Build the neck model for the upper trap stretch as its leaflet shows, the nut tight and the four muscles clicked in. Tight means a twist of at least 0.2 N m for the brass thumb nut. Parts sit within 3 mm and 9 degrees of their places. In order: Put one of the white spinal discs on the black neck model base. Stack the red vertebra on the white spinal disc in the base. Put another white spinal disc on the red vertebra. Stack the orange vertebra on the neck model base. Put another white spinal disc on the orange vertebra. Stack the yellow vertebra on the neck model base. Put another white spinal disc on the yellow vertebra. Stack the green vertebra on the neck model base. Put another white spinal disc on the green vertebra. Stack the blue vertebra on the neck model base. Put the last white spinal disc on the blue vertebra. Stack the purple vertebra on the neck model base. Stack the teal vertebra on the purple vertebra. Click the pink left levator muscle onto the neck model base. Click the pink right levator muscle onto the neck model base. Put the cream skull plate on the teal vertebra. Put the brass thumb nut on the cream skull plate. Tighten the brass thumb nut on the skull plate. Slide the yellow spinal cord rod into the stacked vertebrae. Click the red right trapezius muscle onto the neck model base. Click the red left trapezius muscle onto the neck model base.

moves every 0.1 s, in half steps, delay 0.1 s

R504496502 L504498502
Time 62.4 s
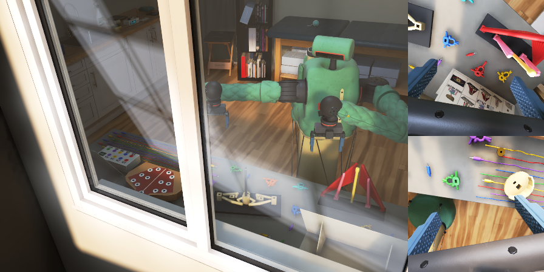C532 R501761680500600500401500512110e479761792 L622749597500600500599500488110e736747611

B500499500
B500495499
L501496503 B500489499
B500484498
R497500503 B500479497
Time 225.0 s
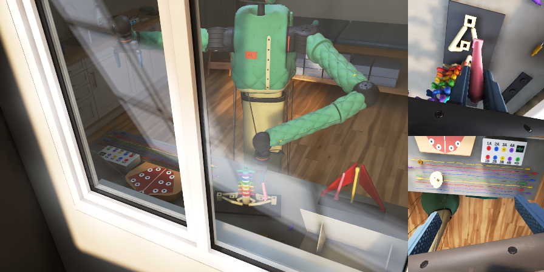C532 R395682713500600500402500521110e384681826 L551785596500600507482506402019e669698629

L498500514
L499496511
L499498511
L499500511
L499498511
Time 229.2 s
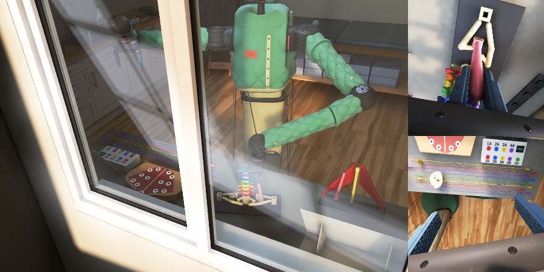C532 R395682712500600500402500521110e384681827 L547793605500600507482506402025e666702629

hold
L501486503
L497460501
L516438499498492499500
L557426500499476497500
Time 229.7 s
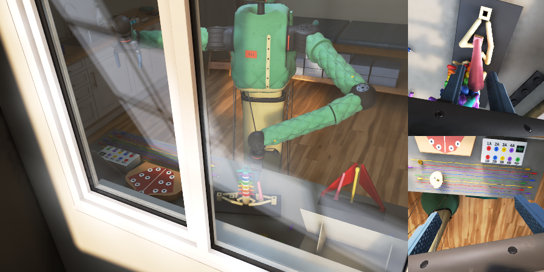C532 R395682712500600500402500521110e384681827 L547789605500600506482506402033e666700629

L590426502501458498507e573464518
L600434507501442498500e583466525
L600446508499432497500e583472530
L594460506500430496500
L590472502500432496500
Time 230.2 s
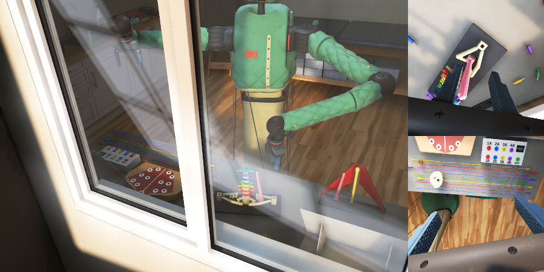C532 R396682713500600500402500521110e384681827 L569771606499600505528505404040e687691635

L589482497500430496500
L588492494499430497500
L589498493499430497500e558498538
L589502493497430497500e554492536
L588504490497430497500
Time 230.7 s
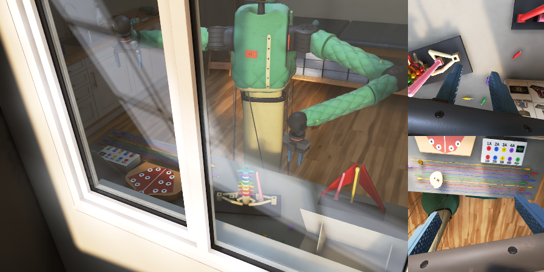C532 R395682712500600500402500521110e384680827 L592768604499600504580503440040e707689646

L586506489497430497500
L586504491497430497500
L588506494497430497500
L591508498497430497500e548500544
L592508501496432498500e549494547
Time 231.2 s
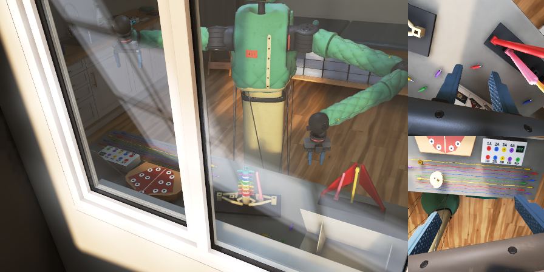C532 R395682712500600500402500521110e384681827 L615770601501600501600499501040e722689658

L598508501496430498500e546494548
L598510497498434499500
L595512489498438499500
L577516485498454499500
L551520486498476499500
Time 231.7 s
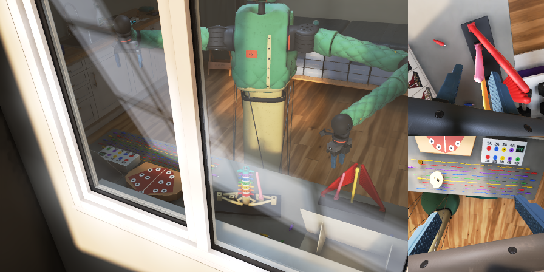C532 R395682713500600500402500521110e384681827 L640773600502600500582498557040e736688673

L527518488
L511508494500498500500
hold
hold
hold
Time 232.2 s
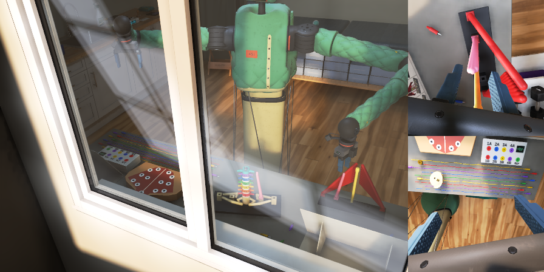C532 R395682712500600500402500521110e384681827 L644777598502600500578498563040e738688675

hold
L502516501
L501534498
L502550496500498500500e482516481
L502554496e482516481
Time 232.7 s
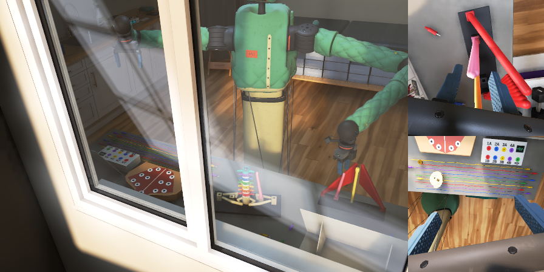C532 R395682713500600500402500521110e384681827 L644781597502600500578498563040e737690675

L503552499e483518484
L502542501
L503532503
L503522503
L504510502
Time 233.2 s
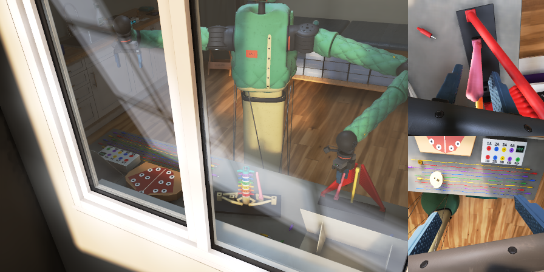C532 R395682713500600500402500521110e384680827 L644793597502600500577498563040e735693673

hold
hold
L502498501500500500460
hold
hold
hold
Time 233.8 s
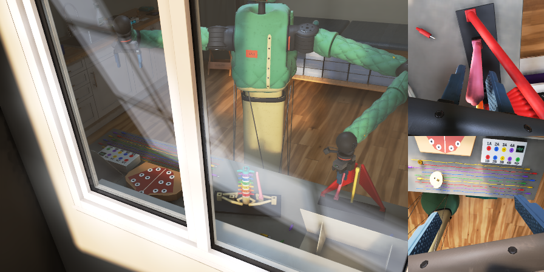C532 R395682712500600500402500521110e384680827 L644794597502600500577498563021e734694672

hold
hold
L504490502
L502474501
L501458503
L501446503
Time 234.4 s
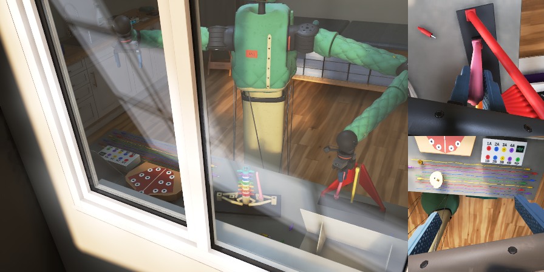C532 R395682712500600500402500521110e384680827 L644791597502600500577498563018e735693673

L501454503
hold
hold
hold
hold
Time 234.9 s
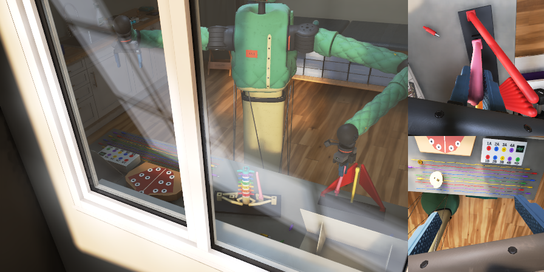C532 R395682713500600500402500521110e384680827 L644784597502600500577498563018e736691674

L485488489
L462476478e467500461
L424470483501498503500e453500445
L395466498504498506500e444504439
L379464524505496509500e444510444
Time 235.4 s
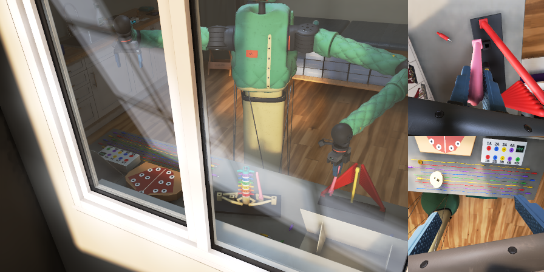C532 R396682713500600500402500521110e384680827 L636781594501600500577499564018e731691668

L381462544505494509500e446506449
L383462558505490509500
L390464562506488507500
L390466566504488506500e442512454
L388468565505488504500e436504448
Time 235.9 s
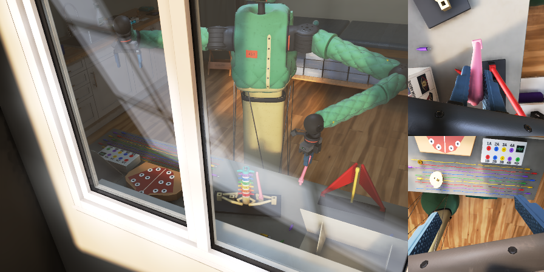C532 R395682713500600500402500521110e384681827 L602771606494600505572501570018e719692656

L386470566503488503500
L388474565502488501500
L385482564500486500500
L383494558501486498500e397520442
L383508554501488498500e384520442
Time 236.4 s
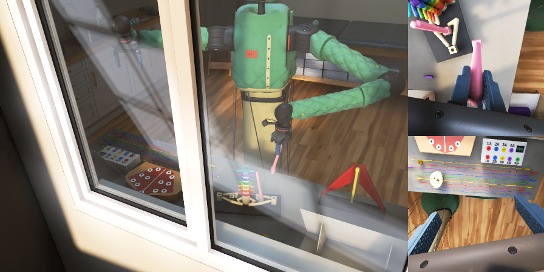C532 R395682712500600500402500521110e384680827 L571765622493600505563500578018e701695643

L384518546497490497500e379524447
L380526535496490494500e362532450
L381532520496492494500e359530457
L380536498496494494500e354526464
L388540475494496493500e360524473
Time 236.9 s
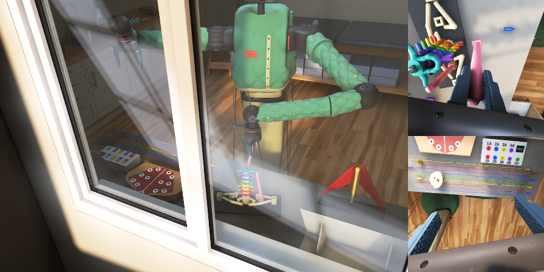C532 R395682713500600500402500521110e384681826 L542771631497600504556498583018e670701630

L412540453494498495500e389522484
L440540439495500497500e414518491
L472534445
L489526462498500499500
L500514480
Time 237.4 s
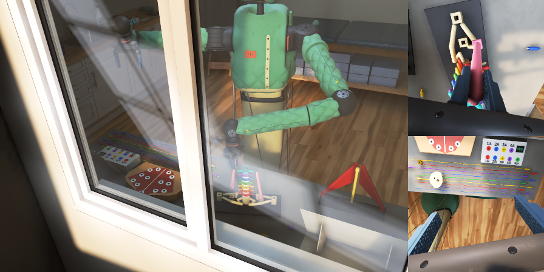C532 R395682712500600500402500521110e384681826 L521783618502600501554498584018e645705626

hold
hold
L502496501
L501498498
L501500489
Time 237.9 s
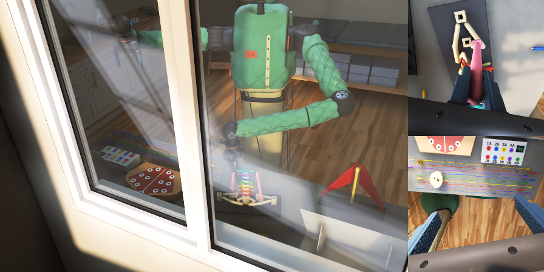C532 R395682713500600500402500521110e384681827 L521784617503600500555499584018e644706626

L500502480
L500500480501500503500
L500500487
L502500492
L502498492
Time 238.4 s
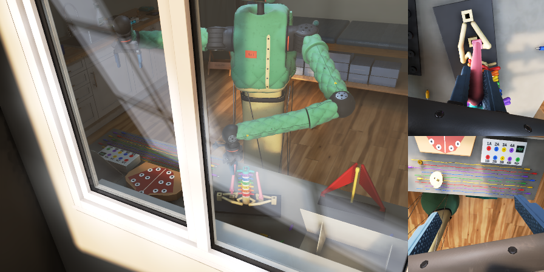C532 R395682712500600500402500521110e384681826 L520785612502600501555499584018e644707626

L500498491
L500500491
L501504494
L502508496
L502508501
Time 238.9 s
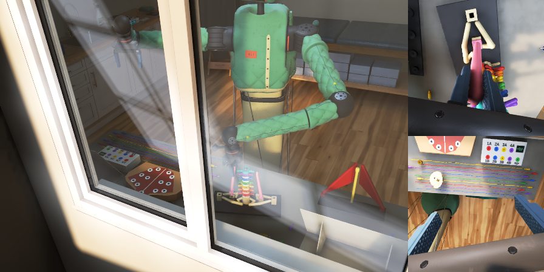C532 R395682713500600500402500521110e384681826 L520786610502600501555499584018e643707626

L504508502
hold
hold
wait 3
L502506501
L501514503e482508501
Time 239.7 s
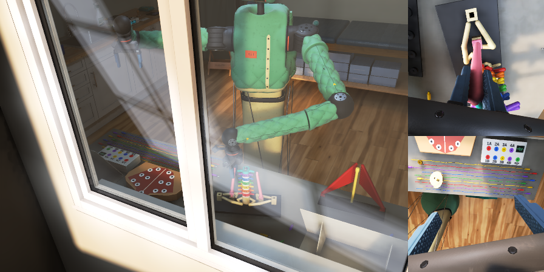C532 R395682713500600500402500521110e384681826 L520788610502600501555499584018e642708627

L501518503e482508501
L502514501
L502512501
L502508501
hold
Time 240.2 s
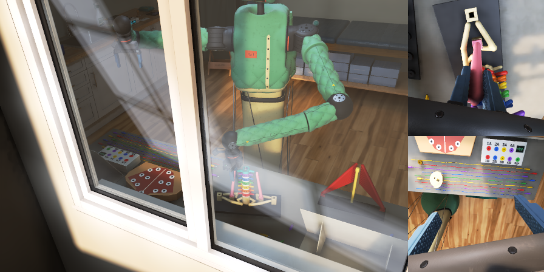C532 R395682712500600500402500521110e384681826 L520792610502600501555498584018e642710627

hold
hold
hold
hold
hold
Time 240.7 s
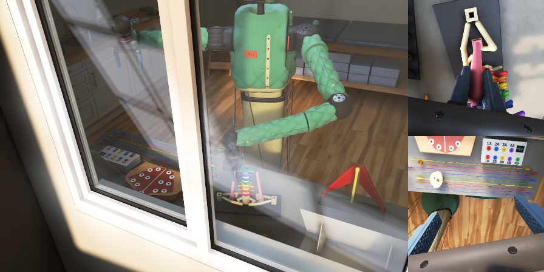C532 R395682713500600500402500521110e384681826 L520793610502600501555498584018e641710627

L501500503
L501496503
hold
hold
hold
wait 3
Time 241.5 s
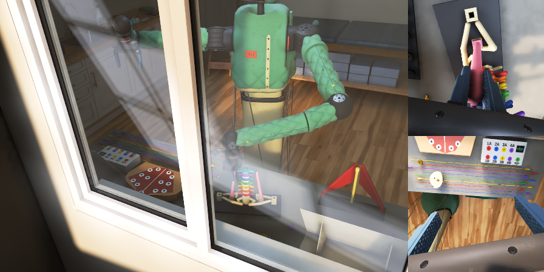C532 R395682713500600500402500521110e384681826 L520793610502600500555499584018e642710627

hold
hold
L502494501
hold
hold
hold
hold
hold
hold
hold
L504496502
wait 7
L504496502500500500516
hold
hold
hold
hold
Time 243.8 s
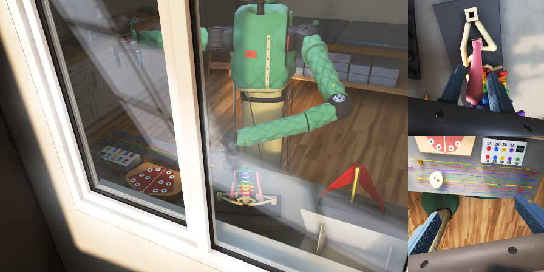C532 R395682713500600500402500521110e384681826 L520793610502600500555499584034e642710627

L501498503
R505498504500500500460 L501494503
R508506510500500500460 L499476502
R517520516499500502460e503522508 L499456502
R533554520497498503460e509546519 L501446503
R549586518495498502460e515544529 L504444502
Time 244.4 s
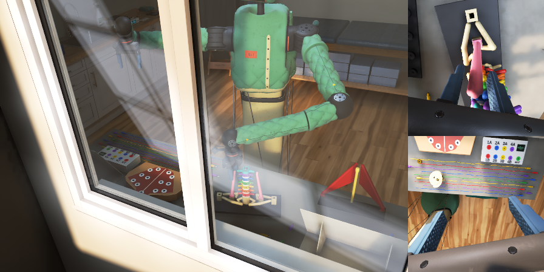C532 R397685714500600500402500521082e385683828 L519788610502600500555499584034e642708626

R556606517494498499464e521540540 L505440498
R558612518495498497500e523546537 L505436489499502502500
R558610518497506492500e522548534 L507438470499504502500
R558610518499518488500e523550532 L512442455499506502500
R558614518500526485500e524546533 L521452430497508501500
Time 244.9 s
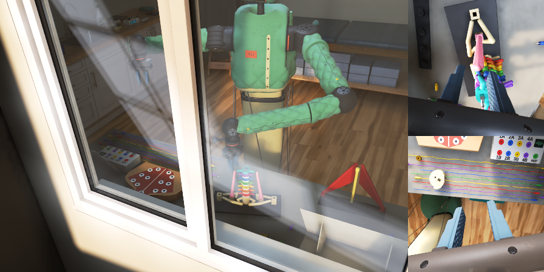C532 R410712718501600496402502521034e391697839 L520773607501600500556500583034e644701625

R557614520502530486500e523540531 L531470413497510503500
R558614522506534483500e525546522 L535490400498508504500
R561618521508536482500 L540508389499506502500
R559618516511536481500 L537526387500506500500
R558622513515538481500 L534542388e463518499
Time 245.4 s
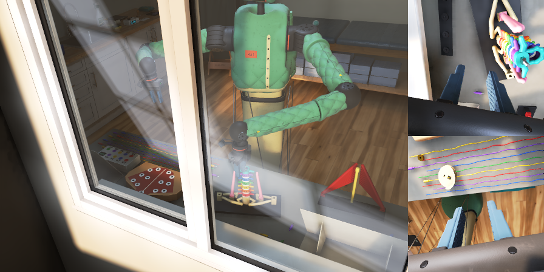C532 R425743723514599498413514548034e399710848 L527768584499600499562502579034e647696625

R553622505518538480500 L528552401501500498500e456520500
R549618494519536482500 L522550418501498498500e451528502
R551614484521534483500 L517540439e455526501
R557608476522532486500 L516524457e463512499
R548586476518522489500 L511512476500500500500e470508499
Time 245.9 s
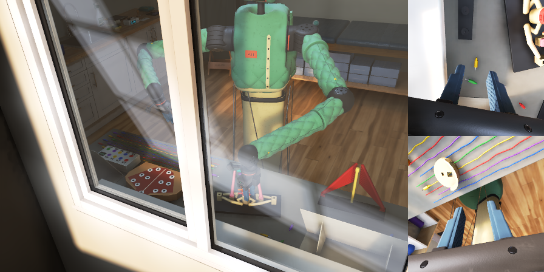C532 R439776722532595507437515576034e394707841 L534780559500600501562499578034e640701625

R534552483510512493500 Le476508500
R525532489504504495500e460436411
R521524492503502497500e457416401
R519526491e455390373
R520528489503502499500e459378354 L502498501
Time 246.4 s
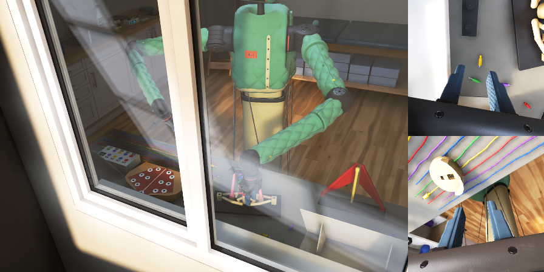C532 R448792718539591513447510584034e383693819 L535781556500600501562499578034e639701625

R520530489503502497500e467382342
R524534487503502497500e482400329
R528540487503500497500e495424324
R534546485503500499500e505444322
R529542489e514458339
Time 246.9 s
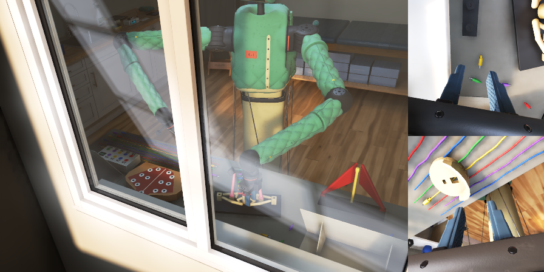C532 R453803714541590516448508585034e377668782 L535782555500600501562499578034e639701625

R521532497e521458360
R515524500e532454358
R510520502500500500500e539460364
R504508500e525478417
Re508500473
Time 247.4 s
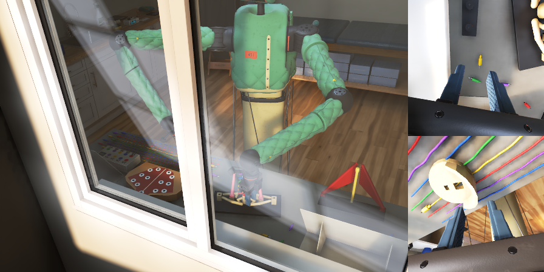C532 R458812712541590517448508585034e383655745 L535782556500600501562499578034e640701625

hold
hold
hold
hold
R505496503
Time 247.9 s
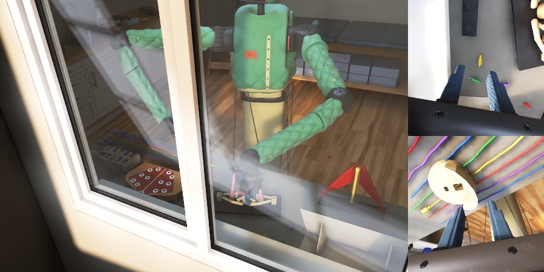C532 R458812712541590517448508585034e385654742 L535781556500600501562499578034e640701625

R507494503
hold
hold
hold
R497472507498500499500
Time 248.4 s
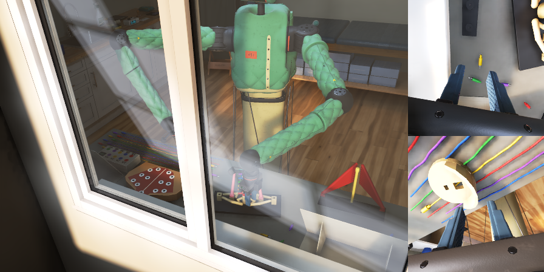C532 R459812712541590517448508585034e385653742 L535782556500600501562499578034e640701625

R491450511499500497500
R482446516500498491500e479488583
R471452520501498487500
R467456520500498485500
R464458521501498483500
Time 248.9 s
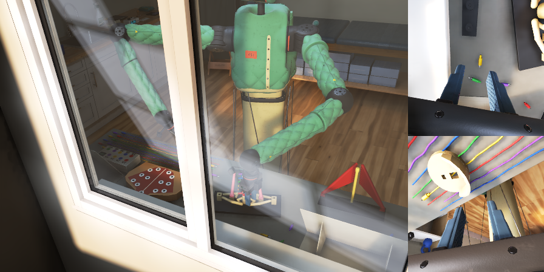C532 R453801716547587517448512585034e381650760 L535781556500600501562499578034e640701625

R464462525501498483500
R469468534503498484500
R471472539505496485500e499506550
R471474539505496485500e502500529
R474476538505498485500e502498525
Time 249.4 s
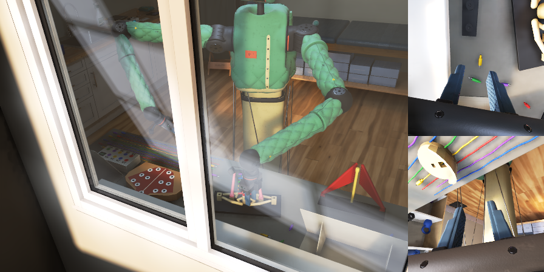C532 R444793723559578519449518584034e378653786 L535781556500600501562499578034e639701625

R485494533505498485500e497526525
R500514524505498489500e494564523
R512530517507498490500e489588533
R513532515506498492500e493604545
R511530514506498492500
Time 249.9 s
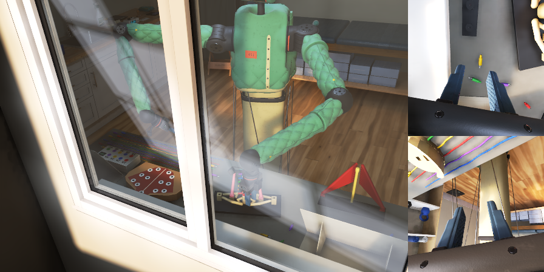C532 R443796729568570524450520584034e378658791 L535782556500600501562499578034e639701625

R512526517506498492500
R515522507506500496500e519658603
R523518489504500500500e532688612
R528514478504500502500e539684586
R530512472504500502500
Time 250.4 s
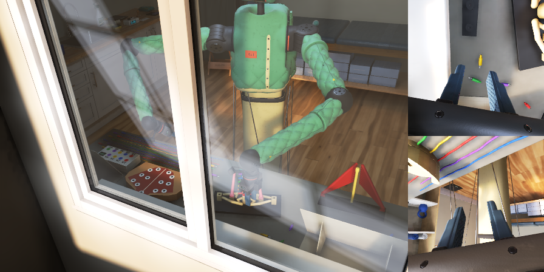C532 R446803729570565528450518585034e380687809 L535782556500600501562499578034e639701625

R529512470505498503500
R528512469
R533512462505500504500
R539514450506500505500
R543516440507500508500
